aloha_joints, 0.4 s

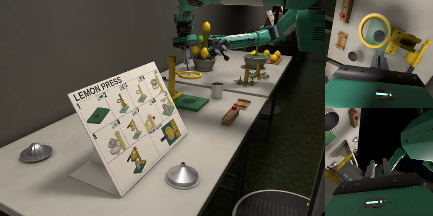R joints 32 48 -50 95 -35 82 117, 454 -156 232, -44 90 0, -75 -37 54, 24. L joints 92 -1 -113 67 -74 88 -20, 598 -29 194, -21 24 -95, 98 13 -18, 5. Torso joints 799. Base. Camera 158 1221 500, 38 -84 -39, -91 -41 0
[1.611, -0.009, -1.972, 1.168, -1.287, 1.533, -0.347, 0.04, 0.567, 0.840, -0.873, 1.649, -0.604, 1.423, 2.050, 0.22, 0.799, 0.000, 0.000, 0.000]

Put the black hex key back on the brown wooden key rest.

[1.654, 0.098, -1.873, 1.488, -1.312, 1.432, -0.687, 0.00, 0.549, 0.826, -0.859, 1.673, -0.627, 1.404, 2.071, 0.22, 0.799, 0.000, 0.000, 0.000]
